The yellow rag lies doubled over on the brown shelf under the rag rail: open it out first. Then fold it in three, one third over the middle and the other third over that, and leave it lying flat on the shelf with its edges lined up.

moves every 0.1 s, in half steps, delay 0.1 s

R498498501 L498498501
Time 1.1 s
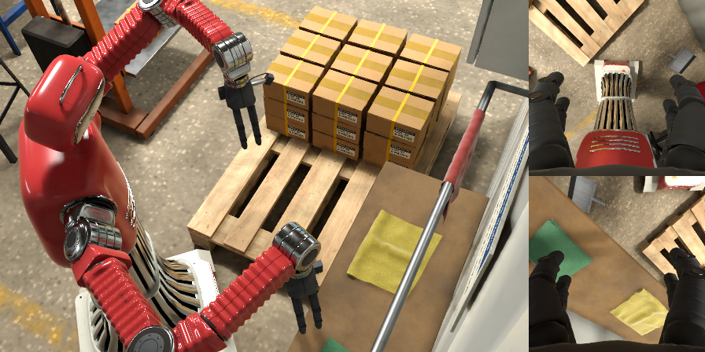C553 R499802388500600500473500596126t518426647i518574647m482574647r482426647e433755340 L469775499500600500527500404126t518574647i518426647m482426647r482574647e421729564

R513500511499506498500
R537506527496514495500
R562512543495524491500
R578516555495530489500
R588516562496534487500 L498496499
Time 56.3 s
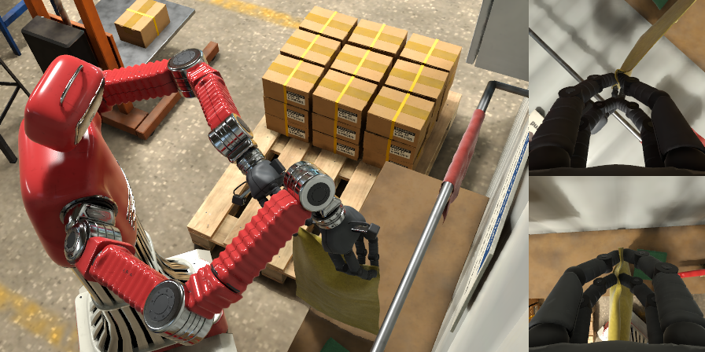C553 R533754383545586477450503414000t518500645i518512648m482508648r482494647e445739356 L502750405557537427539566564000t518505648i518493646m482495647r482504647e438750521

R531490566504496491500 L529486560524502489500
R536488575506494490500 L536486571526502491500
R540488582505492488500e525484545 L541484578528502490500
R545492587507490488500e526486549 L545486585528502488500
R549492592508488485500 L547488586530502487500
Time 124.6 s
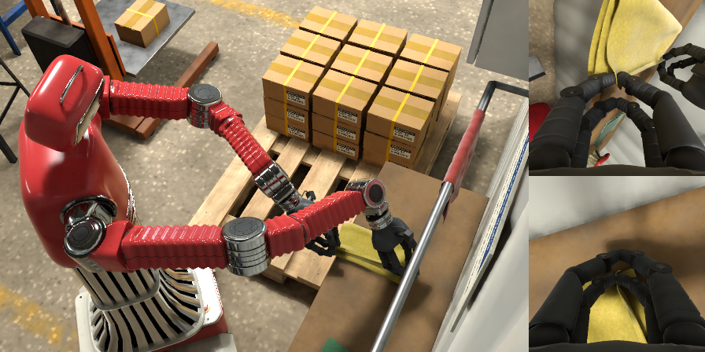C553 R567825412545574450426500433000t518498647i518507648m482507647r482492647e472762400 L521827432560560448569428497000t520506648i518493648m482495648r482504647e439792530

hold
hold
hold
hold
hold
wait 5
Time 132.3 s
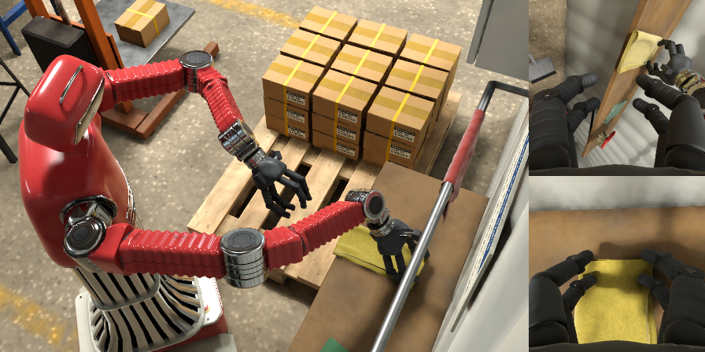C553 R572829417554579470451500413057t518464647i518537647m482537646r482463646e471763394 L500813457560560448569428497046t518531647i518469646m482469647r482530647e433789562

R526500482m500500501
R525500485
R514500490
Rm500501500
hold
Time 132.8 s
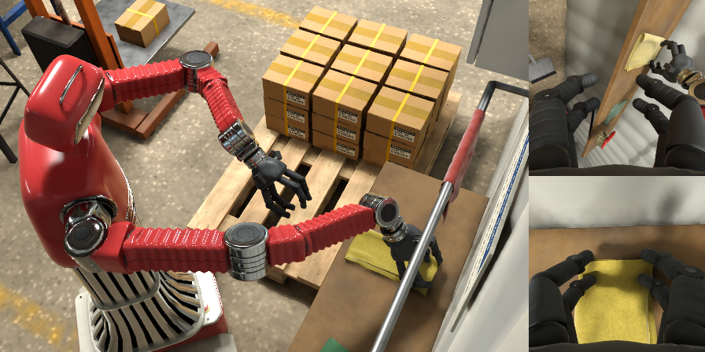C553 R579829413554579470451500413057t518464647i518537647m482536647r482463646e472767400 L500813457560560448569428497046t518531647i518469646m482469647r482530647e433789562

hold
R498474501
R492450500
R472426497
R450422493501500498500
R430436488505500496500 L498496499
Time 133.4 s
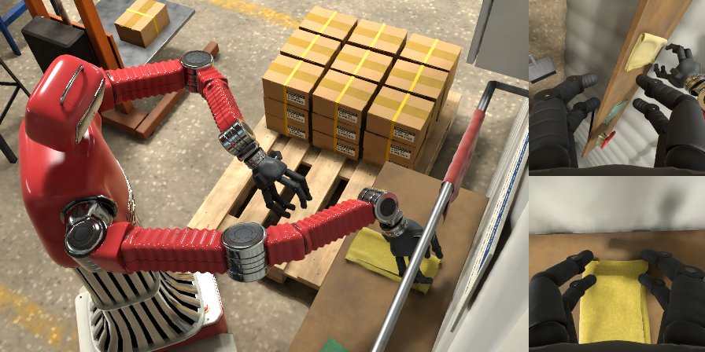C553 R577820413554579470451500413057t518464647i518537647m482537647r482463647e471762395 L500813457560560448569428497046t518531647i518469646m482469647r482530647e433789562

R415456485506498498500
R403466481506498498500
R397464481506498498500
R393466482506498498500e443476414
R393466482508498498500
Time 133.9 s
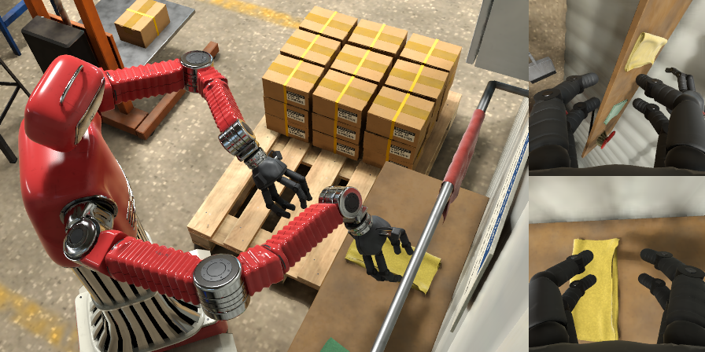C553 R552807408557578475453506412057t518464647i518537647m482537647r482463647e457749365 L500813457560560448569428497046t518531647i518469646m482469647r482530647e433789562

R395466482506498498500
R399468481506498498500
R412472483506500498500
R426476488504500499500
R454484492
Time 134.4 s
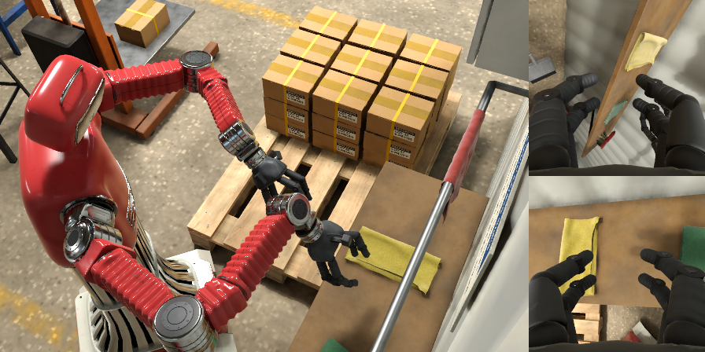C553 R527800403560577480455513412057t518464647i518537647m482537647r482463647e442751348 L500813457560560448569428497046t518531647i518469646m482469647r482530647e433789562

R482492497
R496498499
hold
hold
hold
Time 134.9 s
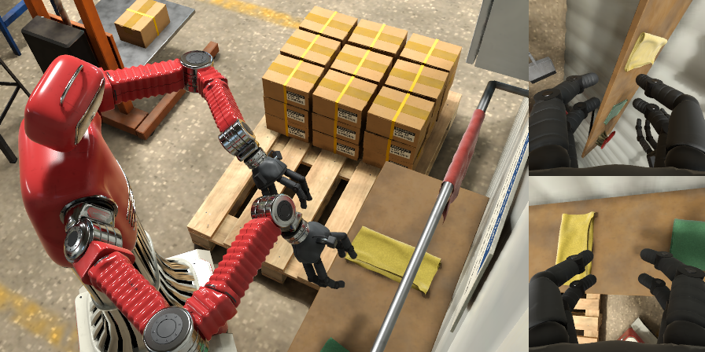C553 R523799403560578480455513412057t518464647i518537647m482537647r482463647e441751347 L500813457560560448569428497046t518531647i518469646m482469647r482530647e433789562

hold
hold
hold
hold
hold
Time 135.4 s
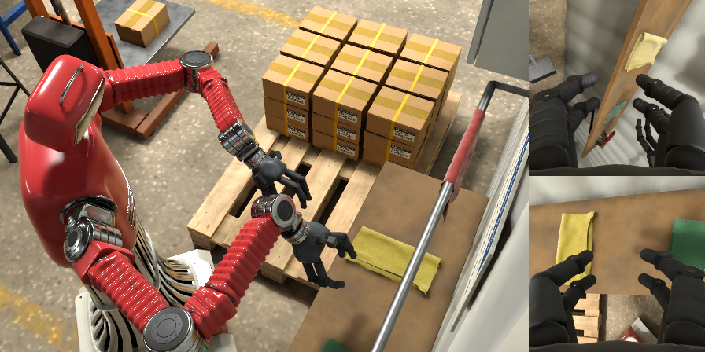C553 R523799403560578480454513412057t518464647i518537647m482537647r482463647e441751347 L500813457560560448569428497046t518531647i518469646m482469647r482530647e433789562

done
